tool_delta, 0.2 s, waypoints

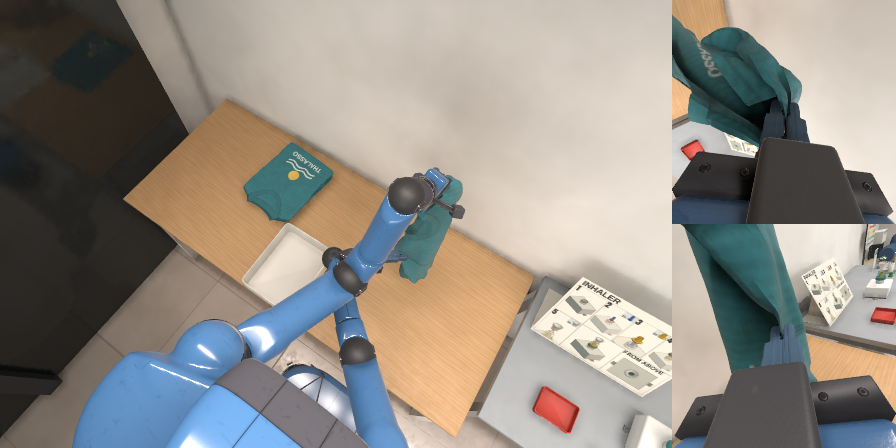R 211 1191 435, 100 4 5, 6 0 -100, 3. L 260 855 494, 54 69 48, 51 -72 47, 7. Base. Camera 2388, 0 91 42, 100 0 0

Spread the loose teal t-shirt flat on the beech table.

R503503503501500499497 L502500499500500500499 B500499500
